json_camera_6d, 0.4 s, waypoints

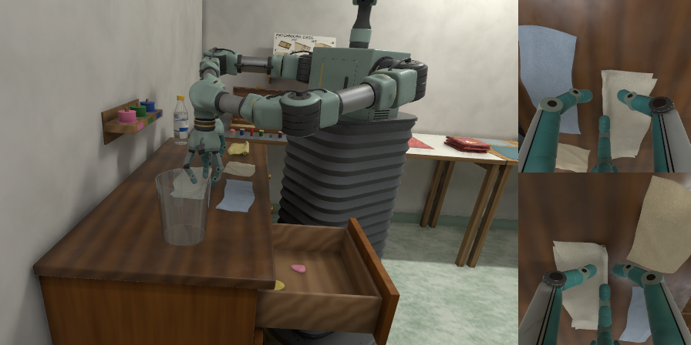R -173 -47 1126, -8 93 35, 88 23 -41, 28, tips 0 -22 147, 19 11 146, -19 11 147. L -165 16 956, -7 93 35, -84 13 -52, 44, tips 0 30 147, 25 -15 146, -26 -15 146. Base. Camera 565, 7 -93 -35
{"right": {"position": [-0.173, -0.047, 1.126], "rotation": [0.462, -0.281, 0.841, 0.884, 0.229, -0.408], "gripper": 0.028, "thumb": [0.000, -0.022, 0.147], "index": [0.019, 0.011, 0.146], "middle": [-0.019, 0.011, 0.147]}, "left": {"position": [-0.165, 0.016, 0.956], "rotation": [0.534, 0.332, -0.777, -0.842, 0.131, -0.523], "gripper": 0.044, "thumb": [0.000, 0.030, 0.147], "index": [0.025, -0.015, 0.146], "middle": [-0.026, -0.015, 0.146]}, "base": [0.000, 0.000, 0.000]}

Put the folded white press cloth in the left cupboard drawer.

{"right": {"position": [-0.173, -0.032, 1.133], "rotation": [0.461, -0.280, 0.842, 0.884, 0.229, -0.408], "gripper": 0.029, "thumb": [0.000, -0.023, 0.146], "index": [0.019, 0.011, 0.147], "middle": [-0.019, 0.011, 0.147]}, "left": {"position": [-0.165, 0.032, 0.961], "rotation": [0.534, 0.332, -0.778, -0.843, 0.131, -0.522], "gripper": 0.035, "thumb": [0.000, 0.025, 0.147], "index": [0.021, -0.013, 0.146], "middle": [-0.023, -0.013, 0.146]}, "base": [0.000, 0.000, 0.000]}
